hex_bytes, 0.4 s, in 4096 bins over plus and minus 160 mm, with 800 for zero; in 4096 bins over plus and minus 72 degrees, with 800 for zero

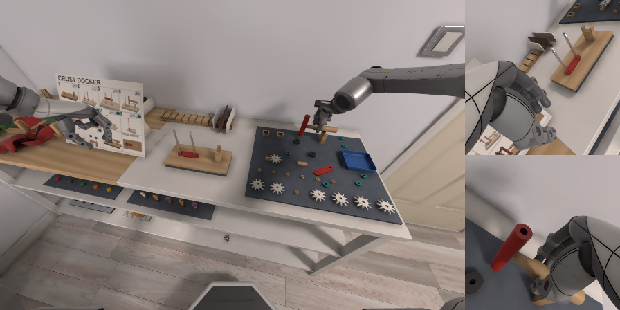R 380 446 605, 0 100 0, 22 0 98, 19, tips 16 33 134, 25 68 135, 7 68 135, -11 47 60. L -404 327 376, 0 100 0, -63 0 -78, 30, tips 15 -28 135, 26 -74 136, 7 -74 135, -11 -44 71. Base. Head 0 46. Camera 531, 0 72 70, 100 0 0

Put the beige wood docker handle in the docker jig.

7FA800731800800800F56800800800800800800800800800800800800800800800800800800B67800800800800800800800800800800800800800800800800800
